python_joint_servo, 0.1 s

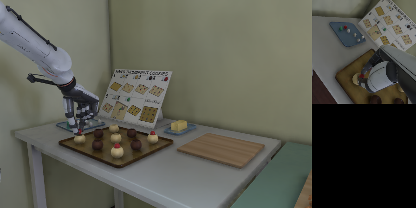R joints -25 -10 125 -18 33 7, 515 214 65, 0 0 -100, 96 29 0, 2, tips 22 50 176, 22 84 178, 10 63 89, -14 60 80, -31 60 72. Torso joints 320. Base. Camera -85 -568 343, 81 56 -19, 57 -82 -1
arm.servo_j([-0.433, -0.168, 2.178, -0.318, 0.578, 0.116])
arm.gripper.move(0.002)
arm.move_thumb(0.022, 0.050, 0.176)
arm.move_index(0.022, 0.084, 0.178)
arm.move_middle(0.010, 0.063, 0.089)
arm.move_ring(-0.014, 0.060, 0.080)
arm.move_little(-0.031, 0.060, 0.072)
torso.move(0.320)
base.move(0.000, 0.000, 0.000)

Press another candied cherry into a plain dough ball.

arm.servo_j([-0.430, -0.161, 2.186, -0.314, 0.558, 0.122])
arm.gripper.move(0.000)
arm.move_thumb(0.022, 0.061, 0.173)
arm.move_index(0.024, 0.074, 0.175)
arm.move_ring(-0.015, 0.060, 0.079)
arm.move_little(-0.030, 0.059, 0.072)
